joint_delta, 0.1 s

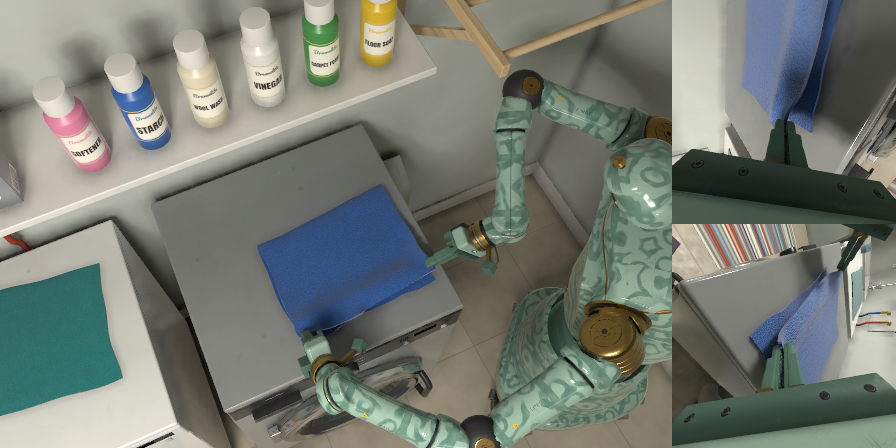R joints 121 3 -111 116 -163 74 -10, 491 125 903, 64 46 -62, 51 36 79, 3. L joints 72 55 -40 67 119 -75 64, 695 394 903, 58 -53 -63, -44 45 -78, 3. Torso joints 197. Camera 458 750 2305, 18 -41 -90, -93 -36 -2

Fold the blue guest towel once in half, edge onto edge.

R491486485498486505516497 L471503515496510521465497
